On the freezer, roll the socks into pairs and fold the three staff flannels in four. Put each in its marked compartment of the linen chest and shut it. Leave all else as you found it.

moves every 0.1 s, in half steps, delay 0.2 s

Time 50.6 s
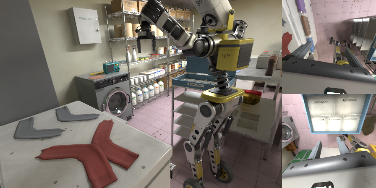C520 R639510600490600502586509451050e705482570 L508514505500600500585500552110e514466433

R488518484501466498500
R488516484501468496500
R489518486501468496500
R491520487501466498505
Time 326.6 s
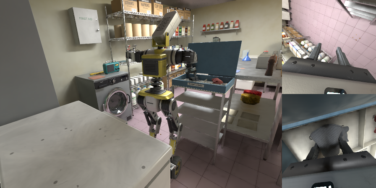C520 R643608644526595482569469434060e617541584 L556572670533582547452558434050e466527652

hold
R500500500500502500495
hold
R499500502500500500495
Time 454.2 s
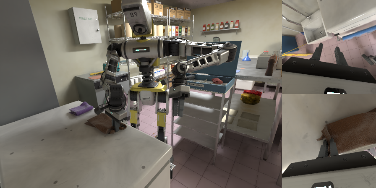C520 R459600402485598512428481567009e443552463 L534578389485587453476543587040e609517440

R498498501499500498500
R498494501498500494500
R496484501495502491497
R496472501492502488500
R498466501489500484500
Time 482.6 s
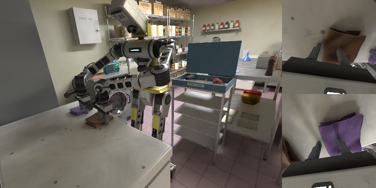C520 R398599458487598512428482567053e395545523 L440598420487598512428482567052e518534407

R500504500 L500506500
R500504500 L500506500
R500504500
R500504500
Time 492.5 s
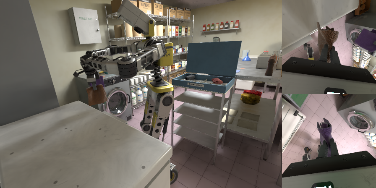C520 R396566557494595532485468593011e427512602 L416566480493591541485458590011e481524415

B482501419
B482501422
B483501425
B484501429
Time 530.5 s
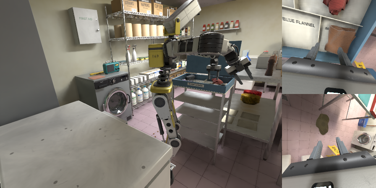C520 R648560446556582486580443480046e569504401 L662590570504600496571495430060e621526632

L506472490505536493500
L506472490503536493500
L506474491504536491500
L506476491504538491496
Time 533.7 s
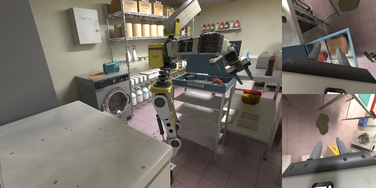C520 R648560446556582486580443480046e569504401 L672564553550586494415548479051e627516627

L506498490513534490500
L508498490512532492500
L507498494509524493500
L503500497506514496500
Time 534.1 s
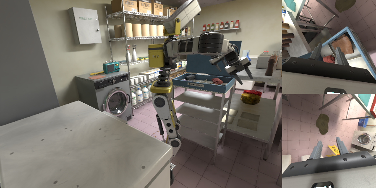C520 R648560446556582486580443480046e569504401 L673563551555583488418556510046e627515628

L501500498503506499500
hold
L500500500500500500500
hold
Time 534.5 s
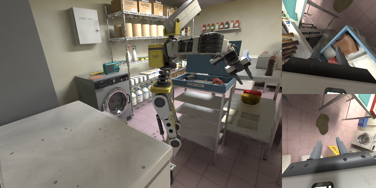C520 R648560446556582486580443480046e569504401 L674563550556582486420557520046e626515628

B500500499
B500500489
B500500472
R499500497 L499500497 B500500458
L499500496 B500500455
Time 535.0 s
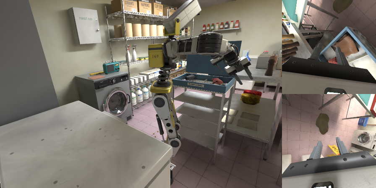C520 R646560444555582485579443478046e568504401 L674563548555582485421557521046e627515627

B500500465
B500500483
R501500502 L501500504 B500500494
R501500502 B501500494
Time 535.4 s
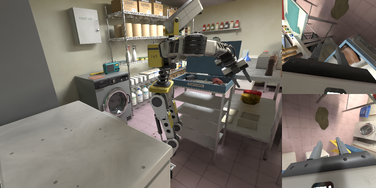C520 R635560432553582479576443469046e552504399 L676563532553582479424557530046e639515616

B502500488
B503500481
B504500475
L500500498 B504500469
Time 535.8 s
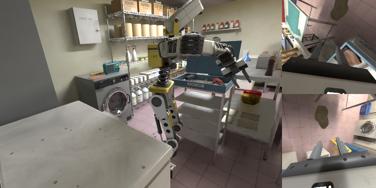C520 R633560430553582477575443467046e549504398 L676563529553582477425557532046e641515614

B505500464
R498500498 B506500458
B506500454
B507499449
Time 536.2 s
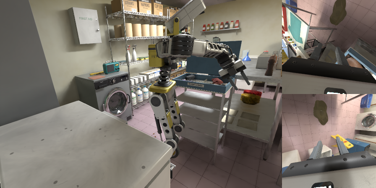C520 R625560421550582472572443460046e539504398 L678563515550582472428557540046e651515604

B508499444
B508499440
L500500498 B508500436
R498500500 B509500432
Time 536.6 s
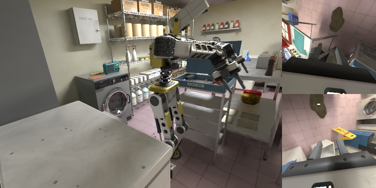C520 R610560408545582465564443449046e522504399 L677563492545582465436557551046e664515585

B510500428
B511499426
B511499423
L498500501 B511499420
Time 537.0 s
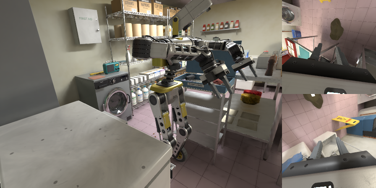C520 R587560395537582456552443437046e499504405 L670563464537582456447557563046e676515558

B511499418
B511499417
L500500500500502500500 B512499416
B512499415
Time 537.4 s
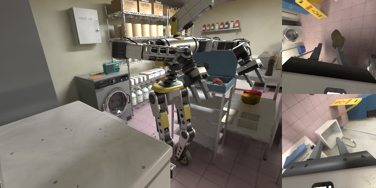C520 R558560387525582449535443426046e476504417 L655563433525582448464557574046e684515524

B512499414
B511499414
B511499414
B512499415
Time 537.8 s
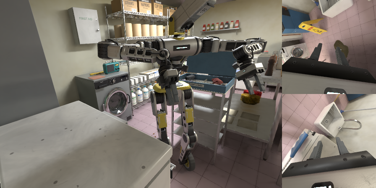C520 R526560386511582444515443419046e454504436 L631563405510582444485557581046e683515486

B512499417
R500500500 B511499419
B511500420
B511500422
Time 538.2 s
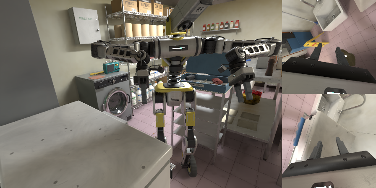C520 R495560393496582443494443418046e438504460 L602563385496582443506557582046e672515450

B510499425
B510499428
B509499431
B509500435
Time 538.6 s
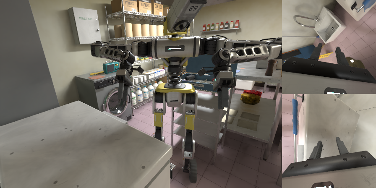C520 R469560406483582445476443422046e429504484 L572563374483582445525557578046e654515420

B508500439
B508500443
B507499448
R500500498 B507499453
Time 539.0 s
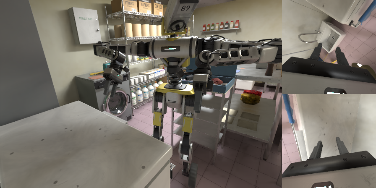C520 R450560421473582449461443428046e426504507 L545563370473582450539557572046e634515399

B506500458
L502500500 B505500463
R502500500 B504500468
B504500474
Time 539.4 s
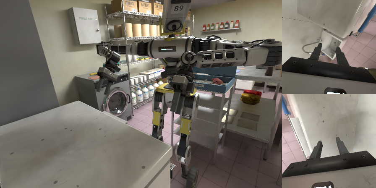C520 R439560434466582454451443434046e427504523 L525563370466582454549557566046e617515386

L500500500500498500500 B503500480
B502500485
R502500498 L502500500 B501500491
L502500500
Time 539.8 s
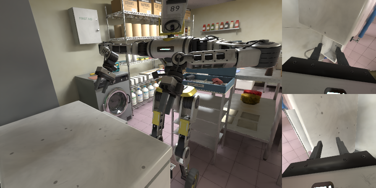C520 R434560441463582456447443438046e429504531 L515563371463582456553557562046e607515380

hold
hold
hold
hold
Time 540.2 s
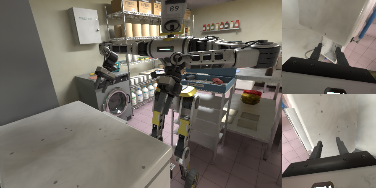C520 R433560442463582457446443438046e429504533 L514563372463582457554557562046e605515379

E490500
E465500
E432500
E404500
E392500
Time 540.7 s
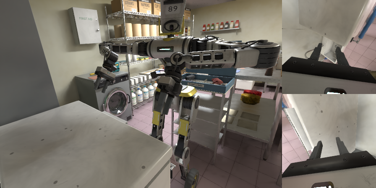C520 R433560442463582457446443438046e429504533 L514563372463582457554557562046e605515379

E399500
E426500
hold
hold
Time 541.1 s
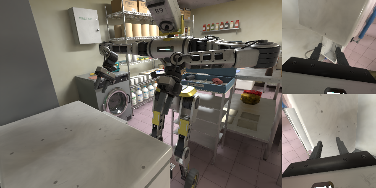C520 R433560442463582457446443438046e429504533 L514563372463582457554557562046e605515379

hold
hold
hold
hold
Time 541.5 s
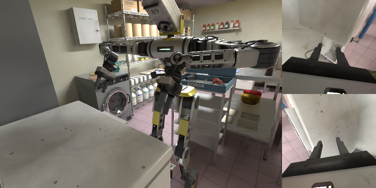C520 R433560442463582457446443438046e429504533 L514563372463582457554557562046e605515379

hold
R509506498 L503504503
R520512496 L505510509498500501500
R538524492498502501500 L509520516497502503500
R552532490497502503500 L511528522497502503500
R561538488497502503500 L512532524497502503500
R562540486 L511536525495504504500
